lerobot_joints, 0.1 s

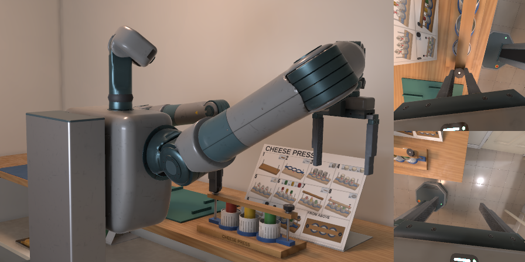R joints 17 118 3 121 -56 93 -152, 352 -482 330, 0 0 -100, 0 -100 0, 128. L joints 89 29 -80 116 -86 99 -165, 509 87 147, 0 0 -100, -95 -30 0, 30. Torso joints 714. Base. Camera -814 -1181 592, 69 71 -14, 72 -70 1
{"right_j1.pos": 17.3, "right_j2.pos": 118.0, "right_j3.pos": 2.9, "right_j4.pos": 121.1, "right_j5.pos": -55.9, "right_j6.pos": 93.3, "right_j7.pos": -151.6, "right_grip.pos": 100, "left_j1.pos": 89.3, "left_j2.pos": 29.0, "left_j3.pos": -79.5, "left_j4.pos": 116.5, "left_j5.pos": -85.9, "left_j6.pos": 99.3, "left_j7.pos": -165.0, "left_grip.pos": 24, "t1.pos": 713.8, "forward.pos": 0.0, "left.pos": 0.0, "turn_left.pos": 0.0}

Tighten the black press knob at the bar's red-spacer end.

{"right_j1.pos": 17.3, "right_j2.pos": 118.0, "right_j3.pos": 2.8, "right_j4.pos": 121.0, "right_j5.pos": -55.9, "right_j6.pos": 93.3, "right_j7.pos": -151.6, "right_grip.pos": 100, "left_j1.pos": 89.3, "left_j2.pos": 28.9, "left_j3.pos": -79.5, "left_j4.pos": 116.3, "left_j5.pos": -85.9, "left_j6.pos": 99.3, "left_j7.pos": -166.3, "left_grip.pos": 16, "t1.pos": 713.8, "forward.pos": -0.1, "left.pos": -0.2, "turn_left.pos": 0.0}
